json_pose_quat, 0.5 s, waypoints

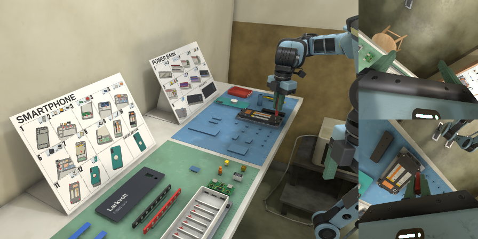R 318 -267 918, 0 0 -100, -61 79 0, 11. L 290 389 1041, 0 0 -100, -25 97 0, 110. Base. Camera 530 855 1418, 16 -87 -46, -98 -17 0
{"right": {"position": [0.318, -0.267, 0.918], "rotation": [0.001, 0.321, -0.947, -0.001], "gripper": 0.011}, "left": {"position": [0.290, 0.389, 1.041], "rotation": [0.002, 0.128, -0.992, -0.001], "gripper": 0.110}, "base": [0.000, 0.000, 0.000]}

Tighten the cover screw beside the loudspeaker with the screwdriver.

{"right": {"position": [0.317, -0.266, 0.913], "rotation": [0.001, 0.189, -0.982, 0.000], "gripper": 0.004}, "left": {"position": [0.290, 0.390, 1.041], "rotation": [0.002, 0.122, -0.993, 0.001]}}
